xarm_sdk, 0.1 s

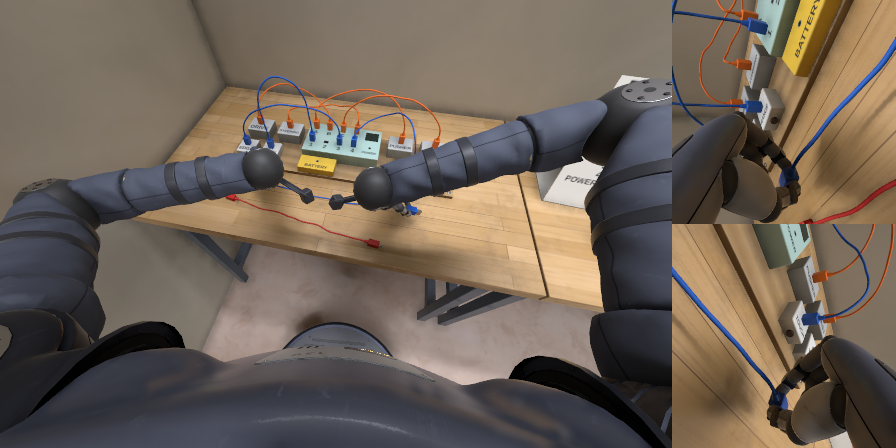R 464 -145 816, -7 -55 -83, 99 -11 -2, 3, tips 15 34 124, 16 59 125, 7 45 64, -10 41 57, -21 41 52. L 517 242 816, 6 57 -82, -99 15 3, 4, tips 15 -34 123, 16 -61 125, 7 -45 65, -10 -42 57, -22 -41 52. Base. Camera 117 6 1297, 51 4 -86, 8 -100 0
right.set_servo_cartesian([463.6, -144.8, 816.2, -178.8, 33.7, 84.5])
right.set_gripper_position(26)
right.move_thumb(15.4, 34.1, 124.1)
right.move_index(15.6, 59.5, 125.1)
right.move_middle(6.6, 44.5, 63.5)
right.move_ring(-9.7, 41.2, 57.0)
right.move_little(-21.4, 40.6, 51.8)
left.set_servo_cartesian([516.7, 241.9, 816.0, 178.0, 34.7, -99.7])
left.set_gripper_position(34)
left.move_thumb(15.3, -34.1, 123.5)
left.move_index(15.7, -61.1, 124.6)
left.move_middle(6.7, -44.7, 64.6)
left.move_ring(-9.9, -42.1, 57.3)
left.move_little(-22.0, -41.4, 51.9)
base.move(0.0, 0.0, 0.0)

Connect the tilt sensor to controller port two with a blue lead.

right.set_servo_cartesian([467.4, -153.2, 833.8, -177.4, 24.8, 83.7])
right.set_gripper_position(0)
right.move_thumb(17.2, 49.9, 118.9)
right.move_index(17.9, 44.0, 119.1)
right.move_middle(6.5, 44.5, 63.1)
right.move_ring(-9.7, 41.8, 55.8)
right.move_little(-20.7, 40.2, 52.2)
left.set_servo_cartesian([520.1, 228.3, 836.7, 176.7, 26.7, -99.4])
left.set_gripper_position(5)
left.move_thumb(15.3, -41.1, 121.5)
left.move_index(16.7, -54.1, 122.6)
left.move_middle(6.7, -44.6, 63.7)
left.move_ring(-9.9, -43.1, 56.4)
left.move_little(-21.7, -41.6, 51.6)
base.move(0.1, 0.0, 0.0)
